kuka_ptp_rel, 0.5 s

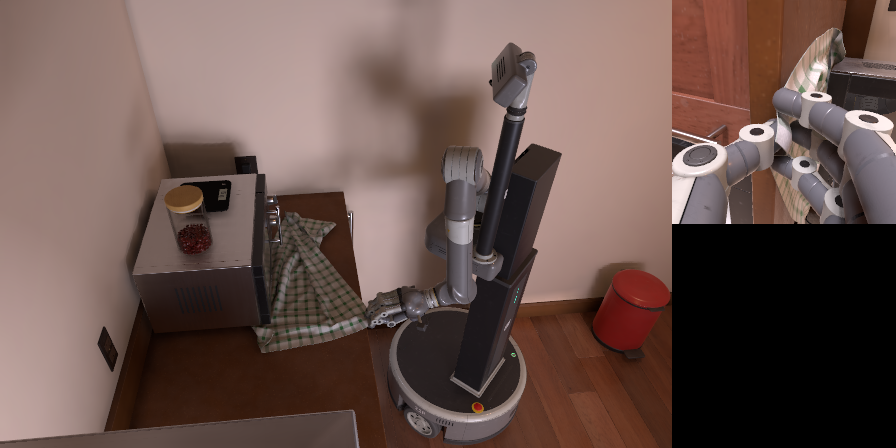R joints -99 41 14 134 -140 90 144, 111 515 930, 66 66 -35, 24 25 94, 0, tips 0 -8 175, 30 0 176, 0 13 180, -30 -2 176. Torso joints 754. Camera -479 1373 2166, 50 -58 -64, -77 -64 -1

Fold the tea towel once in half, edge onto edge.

PTP_REL {A1 5.43, A2 -7.18, A3 3.89, A4 1.46, A5 5.18, A6 -9.19, A7 -3.00}
